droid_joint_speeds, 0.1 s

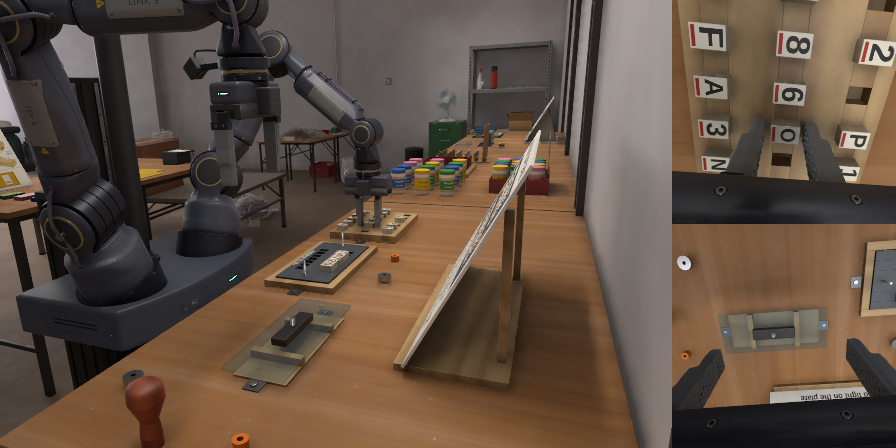R joints -8 11 8 85 -21 90 17, 422 -216 255, 0 0 -100, 0 100 0, 110. L joints 18 20 4 107 -27 51 -88, 414 334 34, 0 0 -100, 100 -1 0, 34. Torso joints 415. Base. Camera 798 -828 361, -37 89 -26, 93 37 -4

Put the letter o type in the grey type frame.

[0.00, 0.00, 0.00, 0.00, 0.00, 0.00, 0.00, 0.00, 0.00, 0.00, 0.00, 0.00, 0.00, 0.00, 0.00, 0.88, 0.000, 0.000, 0.000, 0.00]
